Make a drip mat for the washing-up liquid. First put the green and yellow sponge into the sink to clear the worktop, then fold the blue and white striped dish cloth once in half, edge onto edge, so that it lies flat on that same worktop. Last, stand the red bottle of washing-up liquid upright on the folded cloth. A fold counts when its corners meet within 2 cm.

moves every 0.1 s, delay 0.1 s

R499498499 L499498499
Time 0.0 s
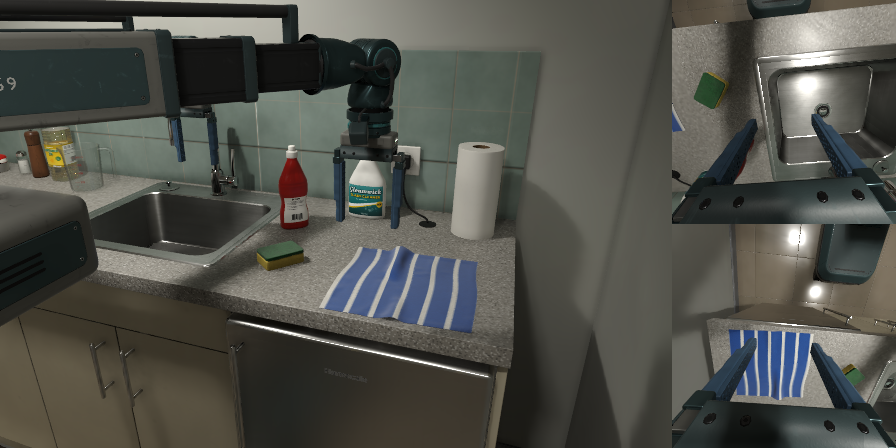C523 R512575430500600500406500534080e491512417 L416575527499600500406500533080e403512506

R498498498 L503498497500502500500
R497498495 L510498493500504500500
R496498491 L520498488500508500500
R495498487 L530498483500512500500
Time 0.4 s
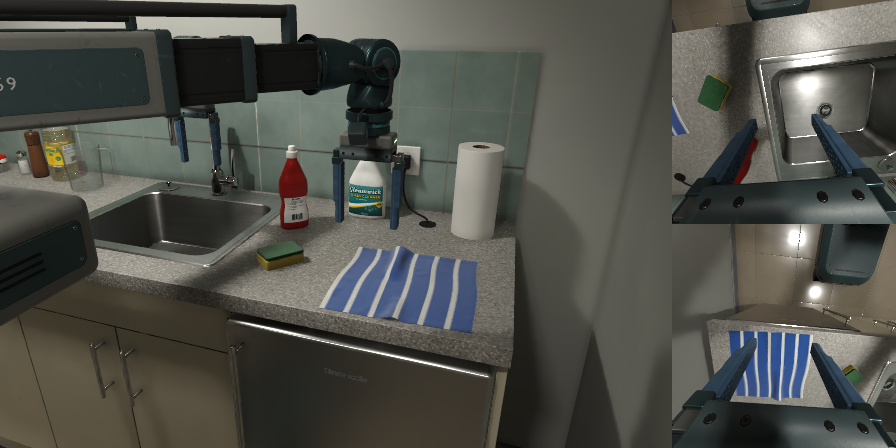C523 R511575429500600500406500534080e490512416 L419575525499600499407499537080e405512505

R494498484 L537498479500515499500
R494498483 L540498477500516499500
R493498483 L541498476500517499500
R493498484 L541498477500517500500
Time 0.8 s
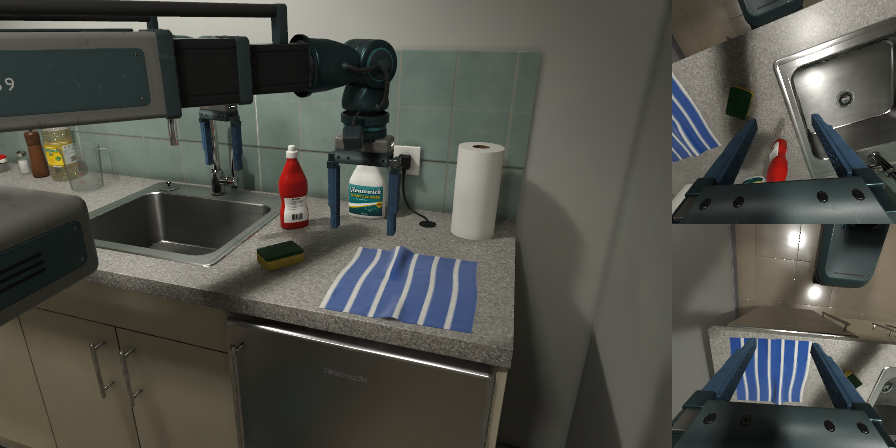C523 R509575423500600500406500534080e488512410 L436575516500600500418500557080e418512498

R493498484 L540498477500516500500
R493498483 L541498477500516499500
R493498483 L538498478500516499500
R493498485 L535498480500515499500
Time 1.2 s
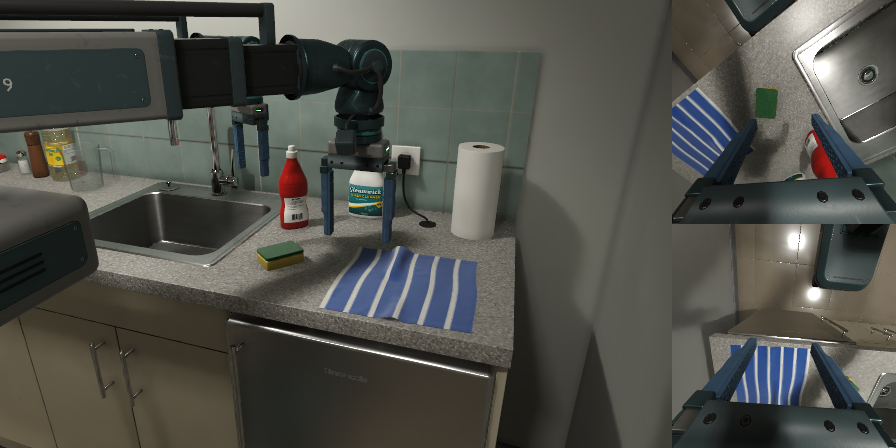C523 R507575416500600500406500534080e485512404 L454575507500600500434500575080e434512491

R495498488 L527498483500511500500
R496498492 L518498489500507500500
R497498496 L509498494500504499500
hold
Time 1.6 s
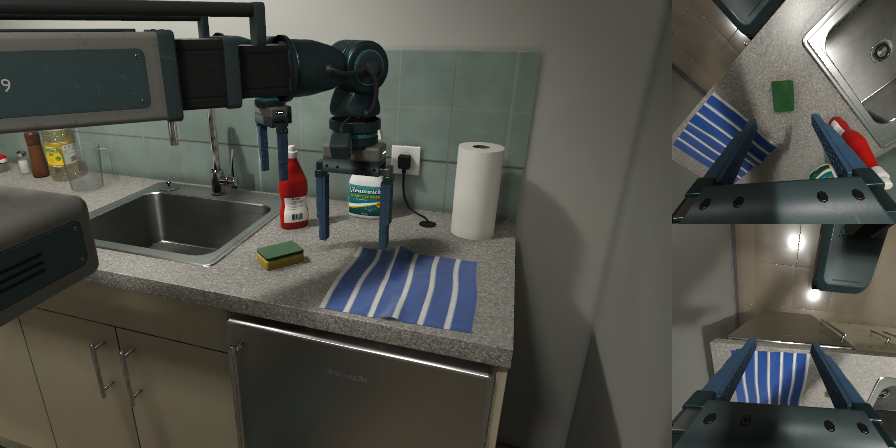C523 R505575412500600500406500534080e483512400 L465575501500600500446500584080e445512485

R498498499
L498498499
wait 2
R499499499 L498499499
R499502499e499504500 L498502499e501504499
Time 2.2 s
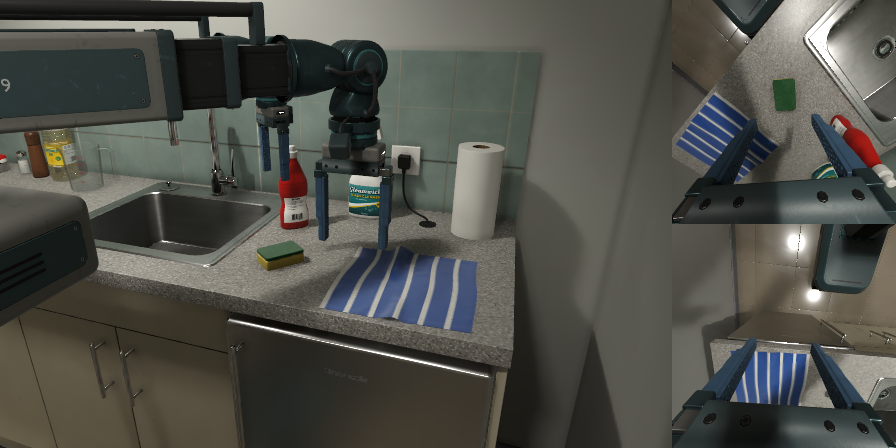C523 R505575411500600500406500534080e483512400 L465575501500600500446500584080e446512485

R498508499e499510500 L499508499e501510499
R498515500e499517500 L499515499e501517499
R499521500e499521500 L499521500e501521500
R499526500e500523500 L498526500e500523500
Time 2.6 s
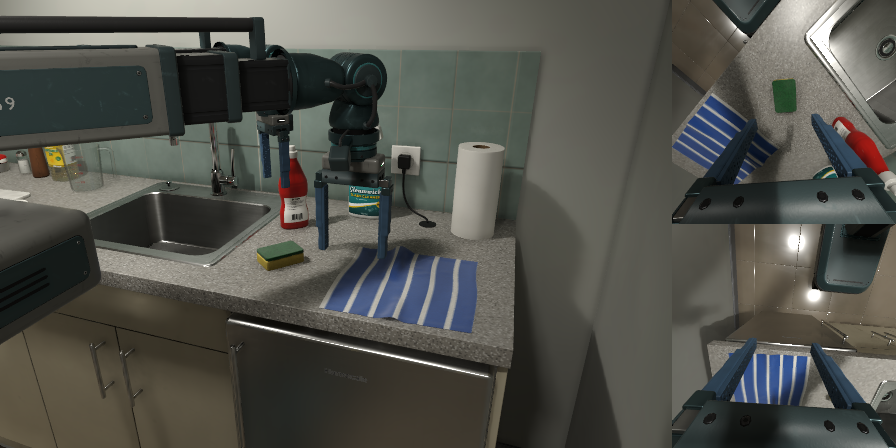C523 R505582411500600500406500534080e483519400 L465582501500600500446500584080e446519485

R498528499e499522499 L498527499e500522500
R498528499e499522499 L498528499e500522499
R499526499e499522499 L499526499e501522499
R499527499e500522500 L499527500e501522500
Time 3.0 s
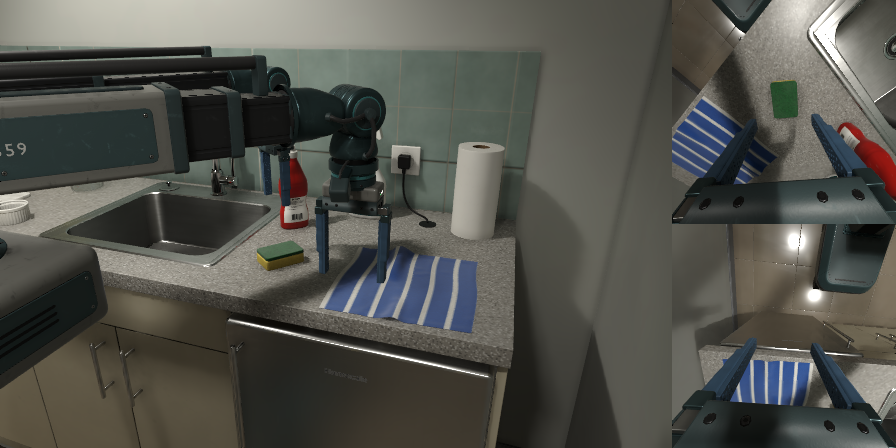C523 R505590411500600500406500534080e483526400 L465590501500600500446500584080e446526485

R499528499e499522500 L499528499e501522499
R498528499e499522500 L498528499e500522499
R498527499e499522500 L498527499e500522499
R498527500e499522500 L498527500e500522500
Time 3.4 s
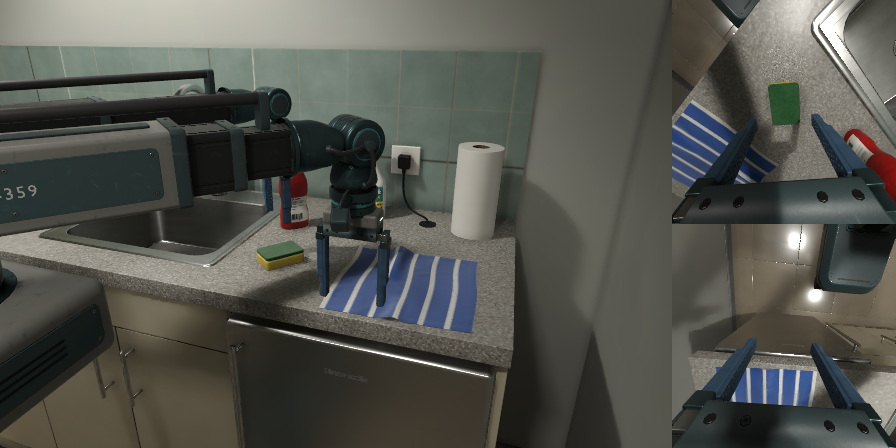C523 R505600411500600500406500534080e483536400 L465600500500600500446500584080e446536485

R499527500e499522500 L499527500e501522500
R499525499e500522500 L499525499e501522499
R499520499e499522499 L499520499e501522499
R499512499e499514500 L498512499e500514499
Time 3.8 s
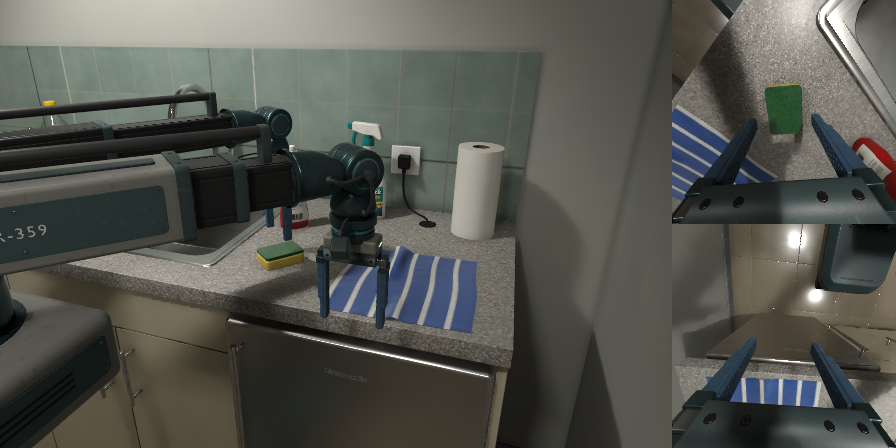C523 R505610411500600500406500534080e483546400 L465610501500600500446500584080e446546485

hold
R498498499
hold
hold
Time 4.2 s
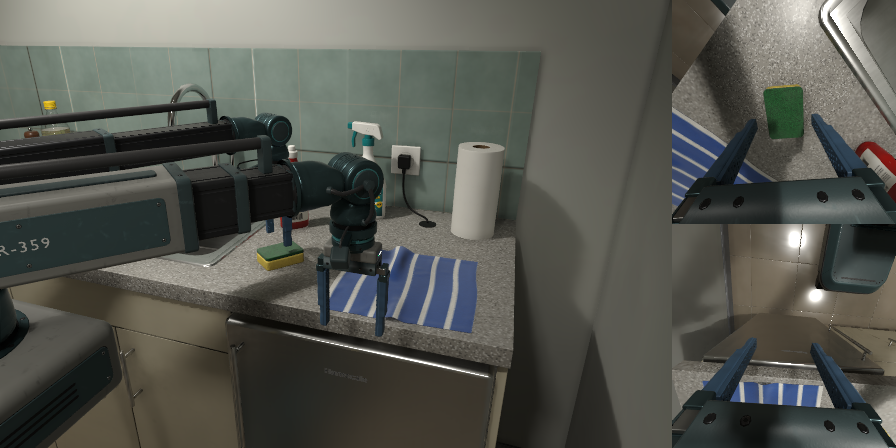C523 R505613411500600500406500534080e483550400 L465613500500600500446500584080e446550485

L499499500
R499503500e499504500 L499503500e501504499
R499510500e499512500 L499510499e501512499
R499518500e499518500 L499518499e501518499
R499523499e499522499 L499523499e501522499
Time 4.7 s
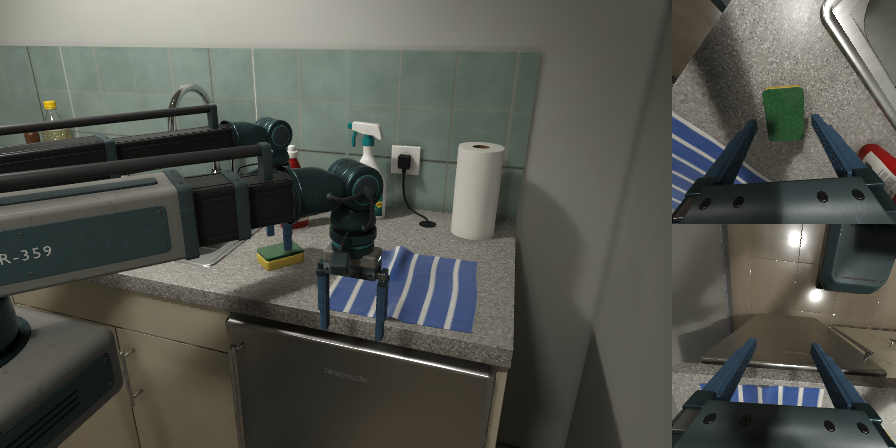C523 R505616411500600500406500534080e483552400 L465616501500600500446500584080e446552485

R498524499e499523499 L499524500e501523500
R498520499e499521499 L498520499e500521499
R499512500e499513500 L498512499e500513499
hold
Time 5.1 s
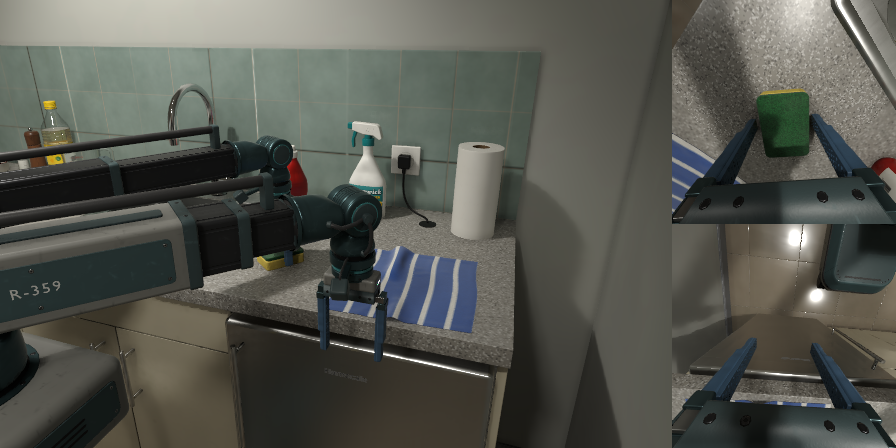C523 R505626411500600500406500534080e483562400 L465626500500600500446500584080e446562485

hold
R498497499 L499497500
hold
hold
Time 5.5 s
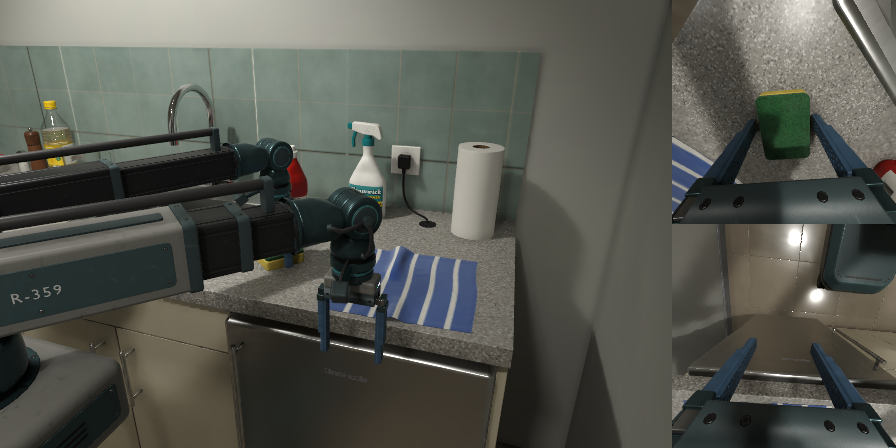C523 R505626411500600500406500534080e483563400 L465626501500600500446500584080e446563485

L498498499500500500497
hold
hold
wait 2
L499498499501500500497
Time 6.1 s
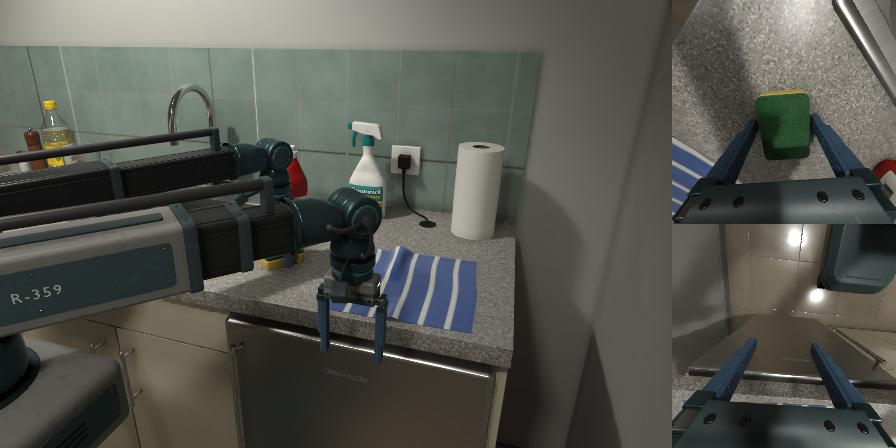C523 R505626411500600500406500534080e483563400 L465626501500600500446500584077e446563485

hold
L499498499500500500497
L499498500
L499498500500500500497
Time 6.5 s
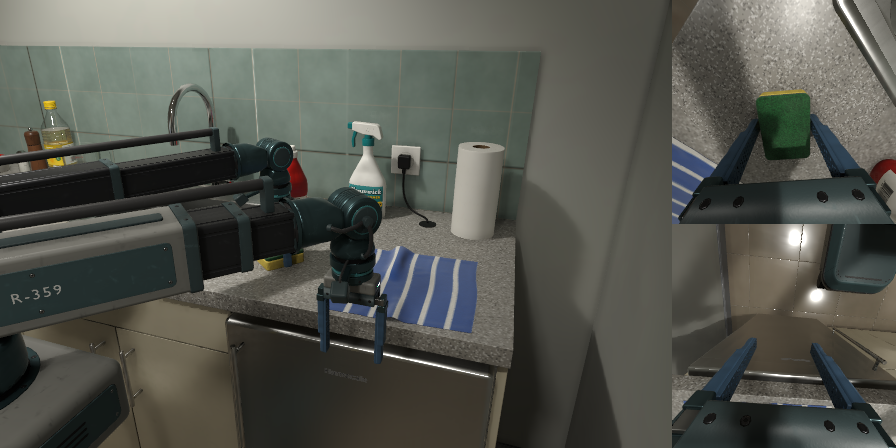C523 R505626411500600500406500534080e483563400 L465626500500600500446500584071e446563484

hold
L499498499500500500497
hold
L499498499500500500497
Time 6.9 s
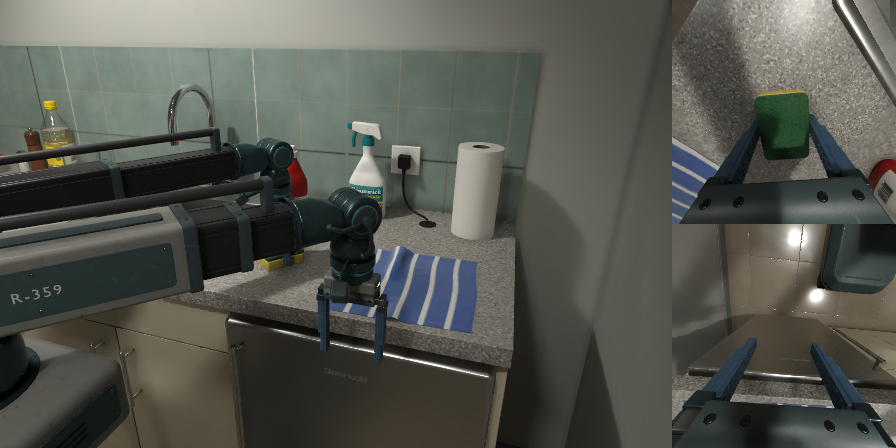C523 R505626411500600500406500534080e483563400 L465626501500600500446500584065e446563485

hold
L498498500500500500497
hold
L499498499500500499497
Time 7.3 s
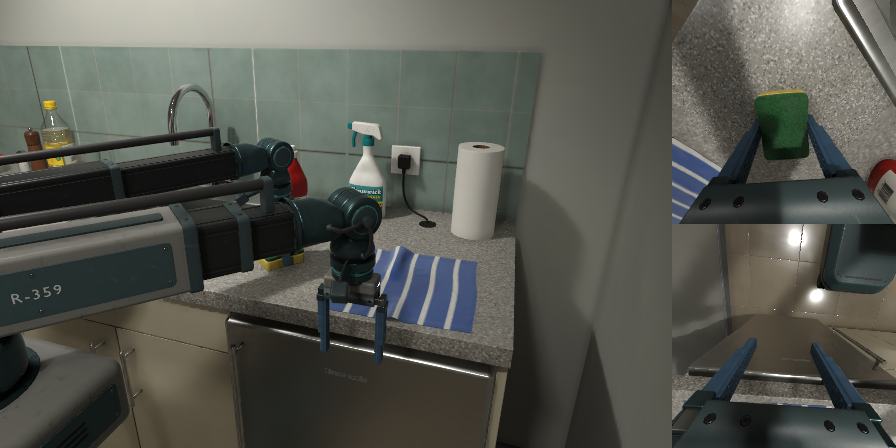C523 R505626411500600500406500534080e483563400 L465626501500600500446500584060e446563485

L499498499
L499498499500500500497
hold
L499498500500500500497
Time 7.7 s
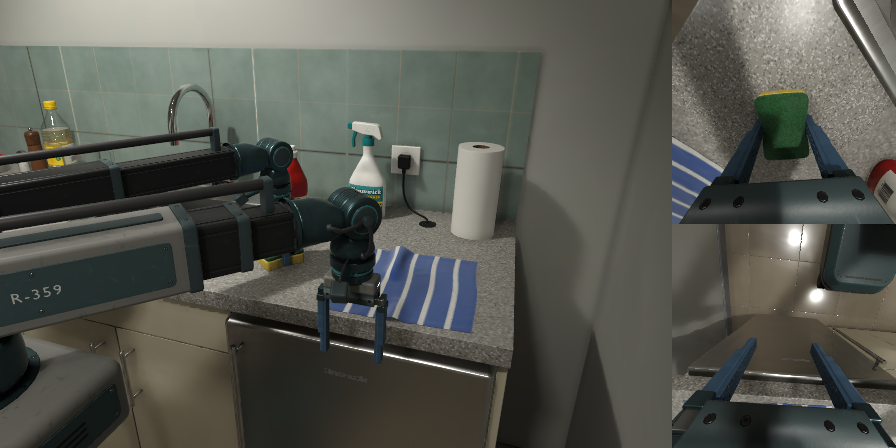C523 R505626411500600500406500534080e483563400 L465626500500600500446500584056e446563485

hold
L498498499500500500497
L499498499
L499498499500500500497
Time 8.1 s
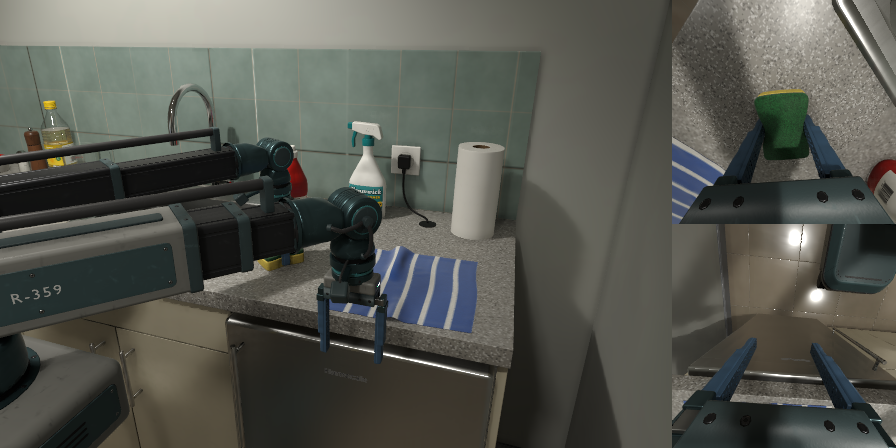C523 R505626411500600500406500534080e483563400 L465626501500600500446500584052e446563485

hold
L499498500500500499497
hold
L498498499500500500497
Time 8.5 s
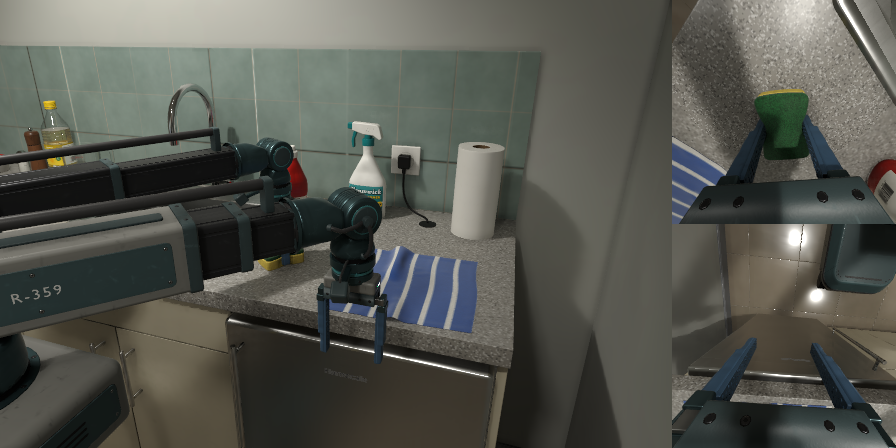C523 R505626411500600500406500534080e483563400 L465626501500600500446500584049e446563485

hold
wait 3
R499497499 L499497500
R499493499e499494499 L499493500e500494499
R499485499e499487500 L499485499e500487499
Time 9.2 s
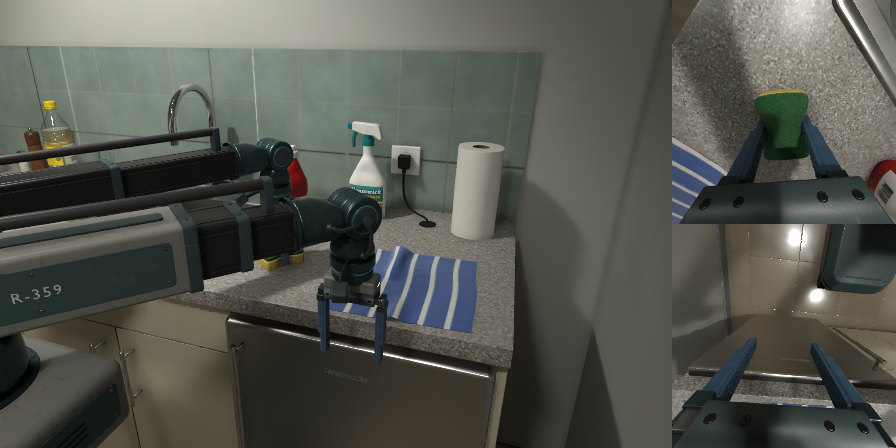C523 R505626411500600500406500534080e483563400 L465626501500600500446500584047e446563485

R499477499e499481500 L499477499e500481499
R498474499e499477500 L499473499e500477499
R498475500e499477500 L498475500e500477499
R499481500e499483500 L498481500e499483499
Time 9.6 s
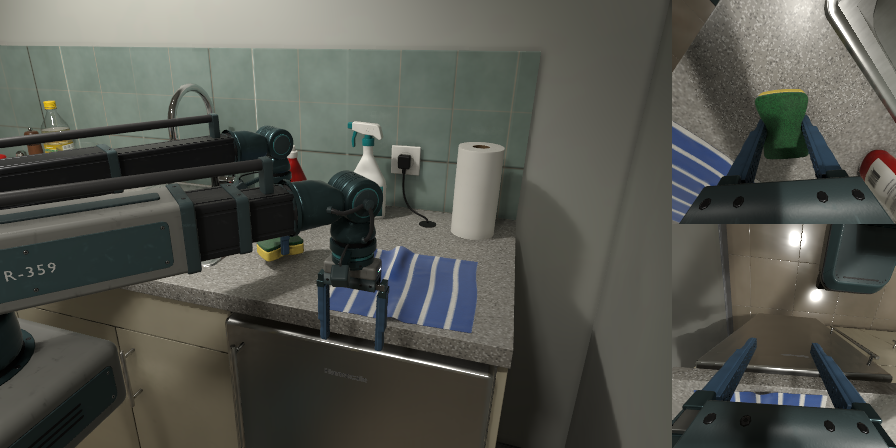C523 R505618411500600500406500534080e483555400 L465618501500600500446500584047e446555485

hold
L499498499
hold
hold
